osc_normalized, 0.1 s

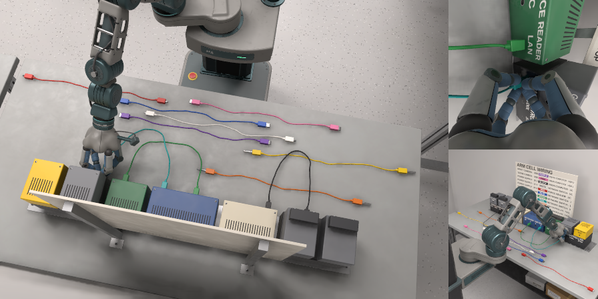R 647 -266 58, 68 -7 -73, 47 -72 51, 9, tips 0 -19 155, 9 0 151, 0 9 151, -20 0 155. Base. Camera 927 153 1248, -33 -5 -94, -17 98 1

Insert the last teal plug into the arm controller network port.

[-0.019, 0.002, 0.002, 0.000, 0.000, 0.000, 1.00, 0.000, 0.000, 0.000, 0.000, 0.000, 0.000, 0.000, 0.000, 0.000, 0.000, 0.000, 0.000, 0.000, 0.000, 0.000]
